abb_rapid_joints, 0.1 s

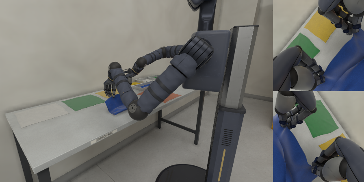R joints 86 34 -100 113 45 -70 79, 527 -66 904, 0 0 -100, 98 18 0, 0, tips 15 39 125, 20 51 126, 4 48 125, -13 47 122, -28 49 109. L joints 37 15 -31 100 35 -86 0, 565 58 893, 0 0 -100, -77 64 0, 0, tips 14 -39 125, 20 -51 126, 3 -47 126, -13 -47 121, -28 -49 110. Torso joints 681. Base. Camera 32 875 1211, 39 -87 -29, -91 -41 0
T_ROB_R: MoveAbsJ [85.6,34.4,-99.9,113.0,44.8,-69.7,79.2], vmax, fine, tool0;
T_ROB_R: g_MoveTo 0.0;
T_ROB_R: Set_thumb [15.3,39.1,125.1];
T_ROB_R: Set_index [20.3,50.8,125.7];
T_ROB_R: Set_middle [4.1,47.7,125.4];
T_ROB_R: Set_ring [-12.7,46.7,121.9];
T_ROB_R: Set_little [-28.1,49.1,109.5];
T_ROB_L: MoveAbsJ [37.1,14.7,-31.1,99.8,35.2,-85.6,-0.1], vmax, fine, tool0;
T_ROB_L: g_MoveTo 0.0;
T_ROB_L: Set_thumb [14.2,-38.8,125.0];
T_ROB_L: Set_index [19.5,-50.8,125.7];
T_ROB_L: Set_middle [2.8,-47.3,125.6];
T_ROB_L: Set_ring [-13.0,-47.1,121.2];
T_ROB_L: Set_little [-28.0,-48.6,109.7];
Set_torso [680.5];
Set_base [0.0,0.0,0.0];

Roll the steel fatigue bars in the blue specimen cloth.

T_ROB_R: MoveAbsJ [86.1,34.4,-99.4,114.7,45.3,-71.3,80.0], vmax, fine, tool0;
T_ROB_R: g_MoveTo 0.6;
T_ROB_R: Set_thumb [16.9,60.4,116.6];
T_ROB_R: Set_index [19.6,39.7,121.4];
T_ROB_R: Set_middle [4.6,42.5,122.9];
T_ROB_R: Set_ring [-12.7,46.7,122.0];
T_ROB_R: Set_little [-27.6,49.9,109.5];
T_ROB_L: MoveAbsJ [36.8,15.2,-30.7,101.9,35.5,-87.0,0.6], vmax, fine, tool0;
T_ROB_L: Set_thumb [16.6,-59.0,117.4];
T_ROB_L: Set_index [19.9,-38.6,120.8];
T_ROB_L: Set_middle [4.1,-41.9,122.6];
T_ROB_L: Set_ring [-13.0,-47.3,121.6];
T_ROB_L: Set_little [-27.9,-48.5,109.7];
